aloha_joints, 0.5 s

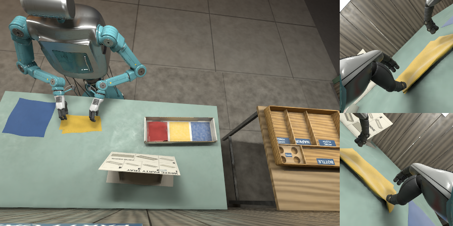R joints 15 24 -57 120 -31 -66 59, 426 -54 853, 43 7 -90, 89 15 44, 45, tips 15 17 124, 21 77 125, 4 77 126. L joints 8 37 -47 126 -25 -58 59, 427 134 854, 43 -7 -90, -89 15 -44, 45, tips 15 -17 124, 21 -77 126, 4 -77 126. Torso joints 325. Base. Camera 936 500 2076, -42 11 -90, -1 99 13
[0.147, 0.643, -0.821, 2.204, -0.431, -1.005, 1.035, 0.47, 0.015, -0.017, 0.124, 0.021, -0.077, 0.126, 0.004, -0.077, 0.126, 0.259, 0.418, -0.995, 2.099, -0.545, -1.149, 1.026, 0.47, 0.015, 0.017, 0.124, 0.021, 0.077, 0.125, 0.004, 0.077, 0.126, 0.325, 0.000, 0.000, 0.000]

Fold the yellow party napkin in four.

[0.351, 0.940, -0.813, 2.323, 0.108, -0.944, 0.855, 0.47, 0.015, -0.016, 0.125, 0.021, -0.077, 0.126, 0.004, -0.077, 0.126, 0.412, 0.636, -0.919, 2.280, -0.024, -1.160, 0.790, 0.46, 0.015, 0.017, 0.124, 0.021, 0.077, 0.125, 0.004, 0.077, 0.126, 0.325, 0.000, 0.000, 0.000]
